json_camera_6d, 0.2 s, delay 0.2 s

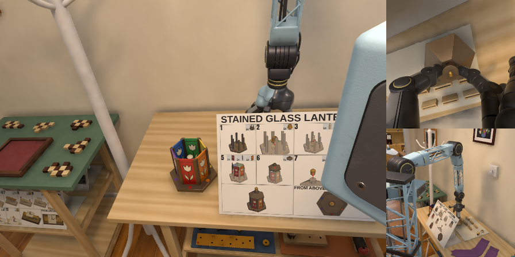R 281 0 920, 10 78 61, -84 -27 48, 25, tips 0 -26 175, 30 113 167, 0 22 178, -30 113 166. Camera 680, -13 -79 -60
{"arm": {"position": [0.281, 0.000, 0.920], "rotation": [-0.541, 0.560, -0.628, -0.836, -0.272, 0.477], "gripper": 0.025, "thumb": [0.000, -0.026, 0.175], "index": [0.030, 0.113, 0.167], "middle": [0.000, 0.022, 0.178], "ring": [-0.030, 0.113, 0.166]}}

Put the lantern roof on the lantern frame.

{"arm": {"position": [0.198, -0.043, 0.904], "rotation": [-0.533, 0.561, -0.633, -0.840, -0.266, 0.473], "gripper": 0.010, "thumb": [0.000, -0.004, 0.166], "index": [0.030, 0.101, 0.174], "middle": [0.000, -0.012, 0.161], "ring": [-0.030, 0.100, 0.174]}}
